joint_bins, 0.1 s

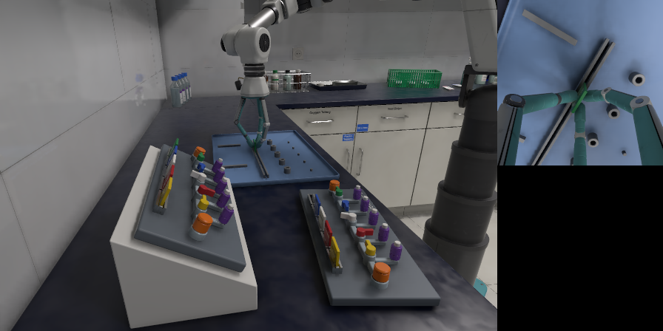R joints 74 93 -99 101 -94 66 46, 349 -511 30, 0 0 -100, -80 61 0, 8, tips 0 -10 199, 8 5 199, -9 5 199. Torso joints 441. Base. Camera 985 122 326, -64 -67 -38, -72 70 -2

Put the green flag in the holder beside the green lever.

128 128 128 128 128 128 128 2 128 127 128 129 128 128 129 128 128 128 128 128 128
